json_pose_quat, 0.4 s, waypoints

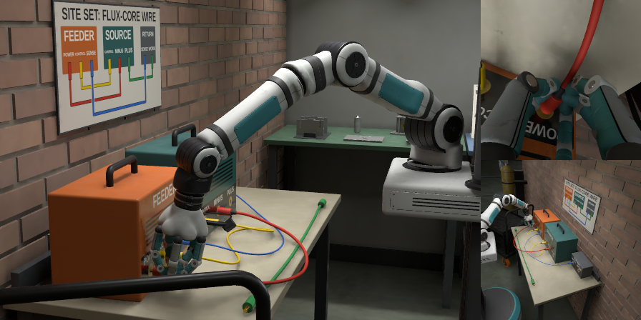R 567 515 853, 22 1 -98, 38 92 10, 10, tips 0 -14 146, 14 2 144, 5 7 142, -1 15 144, -13 -14 144. Base. Camera 58 1760 1359, 27 -94 -20, -96 -28 1
{"arm": {"position": [0.567, 0.515, 0.853], "rotation": [0.108, 0.198, 0.974, 0.027], "gripper": 0.010, "thumb": [0.000, -0.014, 0.146], "index": [0.014, 0.002, 0.144], "middle": [0.005, 0.007, 0.142], "ring": [-0.001, 0.015, 0.144], "little": [-0.013, -0.014, 0.144]}, "base": [0.000, 0.000, 0.000]}

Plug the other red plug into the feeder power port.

{"arm": {"position": [0.580, 0.516, 0.857], "rotation": [0.114, 0.199, 0.973, 0.030], "gripper": 0.022, "thumb": [0.000, 0.013, 0.126], "index": [-0.021, 0.007, 0.114], "middle": [-0.013, -0.018, 0.115], "ring": [0.013, -0.018, 0.115], "little": [0.018, 0.009, 0.115]}}
